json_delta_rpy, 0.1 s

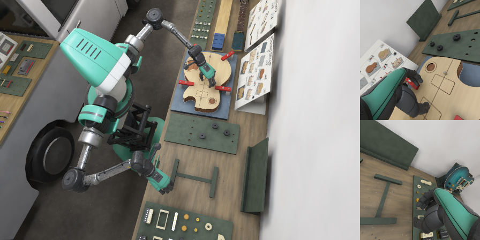R 453 -416 207, 0 0 -100, 91 -42 0, 28, tips 15 25 124, 21 68 125, 4 69 125, -12 69 122, -27 71 109. L 533 241 113, 0 0 -100, -87 49 1, 52, tips 15 -13 124, 24 -80 126, 7 -80 125, -10 -40 66, -21 -39 59. Base. Camera 649 -575 1303, -17 40 -90, 97 23 -8

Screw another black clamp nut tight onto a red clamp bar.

{"left": {"position": {"x": 9.1, "y": -22.2, "z": -1.2}, "rotation": {"roll": 0.1, "pitch": 0.2, "yaw": -0.4}}}
